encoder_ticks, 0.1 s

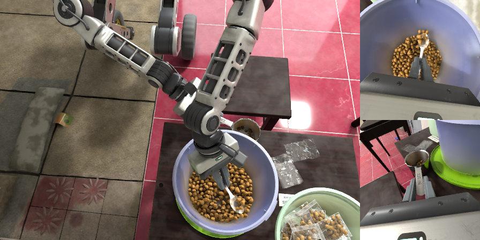R joints 53 -19 -88 43 -120 12 -5, 464 309 407, 34 81 -47, 92 -38 0, 20. L joints 88 28 -117 52 -108 55 77, 663 332 455, 42 32 -85, 62 -79 0, 7. Torso joints 6. Camera 833 256 1176, -42 -6 -91, -10 99 -2
2649,1829,1042,2534,679,2190,1989,20,3046,2363,718,2642,824,2669,2921,7,6

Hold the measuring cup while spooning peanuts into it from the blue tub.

2649,1829,1042,2533,680,2190,1988,10,3066,2374,709,2680,799,2680,2952,0,6
